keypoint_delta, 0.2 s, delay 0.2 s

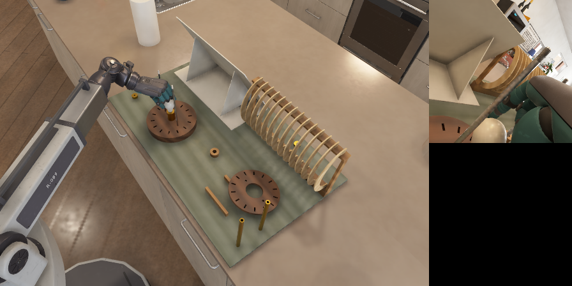R -168 860 839, 41 91 -6, 91 -41 -11, 12, tips 0 23 122, 29 65 123, 7 36 82, -8 31 76, -18 33 67. Base. Camera 1918, 0 80 60, 100 0 0

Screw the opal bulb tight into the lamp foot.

R500500500508496499491503501t516506498i489493498m500500500r500500500l500500500 B500500500
